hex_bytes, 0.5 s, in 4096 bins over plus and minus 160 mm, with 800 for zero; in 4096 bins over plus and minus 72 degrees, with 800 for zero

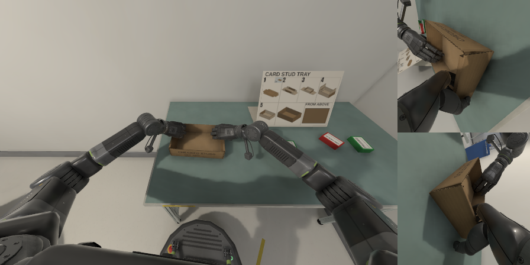R 121 552 455, 1 83 56, -100 -4 7, 56, tips 15 11 124, 21 82 125, 4 82 126, -12 83 121, -28 84 109. L -128 541 481, -15 71 69, -96 -27 8, 14, tips 19 -40 122, 24 -72 126, 5 -65 123, -13 -56 116, -28 -88 109. Base. Head 6 46. Camera 570, 0 75 66, 100 0 0

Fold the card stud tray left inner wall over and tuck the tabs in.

8017FB7FF8008008006FE80080080080C80F7FC8008008008008008008008008007FF7FB7FC800800800FED7D68AE88F7EF80A81980282480280780E7F5800800800800800800800800
